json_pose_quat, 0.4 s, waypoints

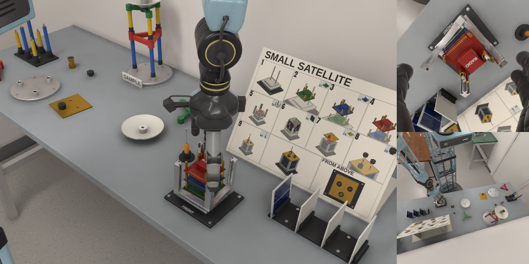R 386 -330 156, 5 6 -100, 89 44 7, 151, tips 0 -89 176, 30 86 178, 0 86 178, -30 125 157. Base. Camera -328 -623 774, 74 33 -59, 41 -91 0
{"arm": {"position": [0.386, -0.330, 0.156], "rotation": [0.006, 0.526, 0.850, 0.037], "gripper": 0.151, "thumb": [0.000, -0.089, 0.176], "index": [0.030, 0.086, 0.178], "middle": [0.000, 0.086, 0.178], "ring": [-0.030, 0.125, 0.157]}, "base": [0.000, 0.000, 0.000]}

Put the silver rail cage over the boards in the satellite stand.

{"arm": {"position": [0.383, -0.332, 0.130], "rotation": [0.006, 0.520, 0.852, 0.055], "middle": [0.000, 0.085, 0.178]}, "base": [0.000, 0.000, 0.001]}
